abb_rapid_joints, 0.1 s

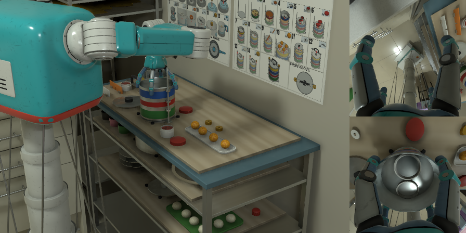R joints 72 38 -70 95 -101 88 46, 458 -126 132, 0 -1 -100, -92 -40 0, 126, tips 0 -74 121, 74 0 122, 0 72 123, -72 0 122. L joints 82 88 -72 129 -77 85 55, 347 321 266, 0 1 -100, 100 -8 0, 126, tips 0 83 117, 83 0 117, 0 -82 117, -83 0 117. Torso joints 509. Base. Camera -896 -1224 750, 74 55 -39, 59 -80 -2
T_ROB_R: MoveAbsJ [72.0,37.9,-70.2,94.7,-100.8,88.2,46.3], vmax, fine, tool0;
T_ROB_R: g_MoveTo 126.1;
T_ROB_R: Set_thumb [0.0,-74.4,121.3];
T_ROB_R: Set_index [74.1,0.0,121.6];
T_ROB_R: Set_middle [0.0,71.7,122.6];
T_ROB_R: Set_ring [-72.4,0.0,122.4];
T_ROB_L: MoveAbsJ [82.3,87.6,-72.0,129.0,-77.0,85.2,54.6], vmax, fine, tool0;
T_ROB_L: g_MoveTo 126.1;
T_ROB_L: Set_thumb [0.0,82.9,117.3];
T_ROB_L: Set_index [82.7,0.0,117.1];
T_ROB_L: Set_middle [0.0,-82.5,117.3];
T_ROB_L: Set_ring [-82.6,0.0,117.1];
Set_torso [509.4];
Set_base [0.0,0.0,0.0];

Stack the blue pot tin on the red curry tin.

T_ROB_R: MoveAbsJ [71.9,38.1,-70.1,95.2,-100.9,87.9,46.5], vmax, fine, tool0;
T_ROB_R: Set_thumb [0.0,-80.4,119.3];
T_ROB_R: Set_index [79.1,0.0,119.6];
T_ROB_R: Set_middle [0.0,77.7,120.6];
T_ROB_R: Set_ring [-78.4,0.0,120.4];
T_ROB_L: Set_thumb [0.0,83.5,117.2];
T_ROB_L: Set_index [83.5,0.0,117.2];
T_ROB_L: Set_middle [0.0,-82.8,117.3];
T_ROB_L: Set_ring [-83.3,0.0,116.9];
Set_base [-0.1,0.0,0.0];
